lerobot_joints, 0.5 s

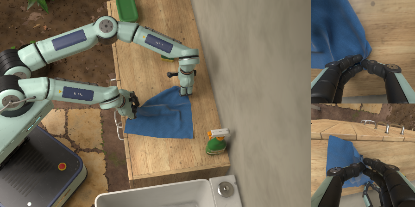R joints -68 81 -31 60 -121 -51 87, 476 460 898, 7 42 -91, -72 65 25, 0, tips 0 -6 173, 15 9 176, -15 8 176. L joints 63 66 65 54 -106 98 -89, 586 699 840, -1 1 -100, -71 71 2, 0, tips 0 6 171, 15 -10 175, -15 -11 175. Torso joints 528. Camera 1002 -119 2509, -25 36 -90, 81 59 1
{"right_j1.pos": -68.2, "right_j2.pos": 81.2, "right_j3.pos": -31.3, "right_j4.pos": 59.7, "right_j5.pos": -121.1, "right_j6.pos": -50.8, "right_j7.pos": 87.3, "right_grip.pos": 0, "right_thumb_x.pos": 0.0, "right_thumb_y.pos": -6.0, "right_thumb_z.pos": 173.0, "right_index_x.pos": 15.2, "right_index_y.pos": 8.9, "right_index_z.pos": 176.2, "right_middle_x.pos": -15.2, "right_middle_y.pos": 8.5, "right_middle_z.pos": 176.0, "left_j1.pos": 63.5, "left_j2.pos": 66.1, "left_j3.pos": 65.5, "left_j4.pos": 53.7, "left_j5.pos": -106.5, "left_j6.pos": 97.8, "left_j7.pos": -88.8, "left_grip.pos": 0, "left_thumb_x.pos": 0.0, "left_thumb_y.pos": 6.2, "left_thumb_z.pos": 170.5, "left_index_x.pos": 15.2, "left_index_y.pos": -10.5, "left_index_z.pos": 174.5, "left_middle_x.pos": -15.2, "left_middle_y.pos": -10.7, "left_middle_z.pos": 174.7, "t1.pos": 527.9}

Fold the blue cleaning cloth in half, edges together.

{"right_j1.pos": -68.1, "right_j2.pos": 81.2, "right_j3.pos": -31.3, "right_j4.pos": 59.7, "right_j5.pos": -121.1, "right_j6.pos": -50.8, "right_j7.pos": 87.3, "right_grip.pos": 0, "right_thumb_x.pos": 0.0, "right_thumb_y.pos": 14.0, "right_thumb_z.pos": 161.7, "right_index_x.pos": 15.2, "right_index_y.pos": -9.9, "right_index_z.pos": 167.1, "right_middle_x.pos": -15.2, "right_middle_y.pos": -8.9, "right_middle_z.pos": 167.9, "left_j1.pos": 62.8, "left_j2.pos": 66.3, "left_j3.pos": 65.2, "left_j4.pos": 53.4, "left_j5.pos": -106.4, "left_j6.pos": 97.7, "left_j7.pos": -88.5, "left_grip.pos": 0, "left_thumb_x.pos": 0.0, "left_thumb_y.pos": -11.9, "left_thumb_z.pos": 162.6, "left_index_x.pos": 15.2, "left_index_y.pos": 6.5, "left_index_z.pos": 168.3, "left_middle_x.pos": -15.2, "left_middle_y.pos": 6.5, "left_middle_z.pos": 168.5, "t1.pos": 527.8}
